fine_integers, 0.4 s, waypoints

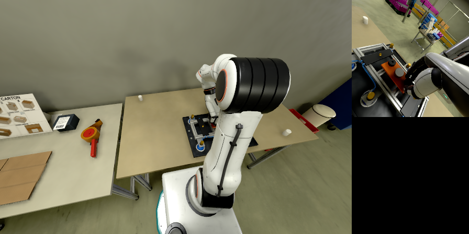R 414 -184 136, 0 -1 -100, -94 -35 0, 23, tips 21 43 177, 34 87 178, 9 88 178, -14 57 94, -31 55 84. Base. Camera 15 142 725, 62 -12 -78, -19 -98 0
41398,-18359,13604,25790,-17865,121,2271,2109,4350,17715,3412,8718,17823,907,8784,17827,-1424,5715,9390,-3066,5524,8425,0,0,0

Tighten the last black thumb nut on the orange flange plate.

41453,-18575,13490,17669,-25902,21,568,2209,5750,17315,3306,8000,17625,824,8079,17590,-1420,5719,8681,-2922,5708,7757,1,-6,-1
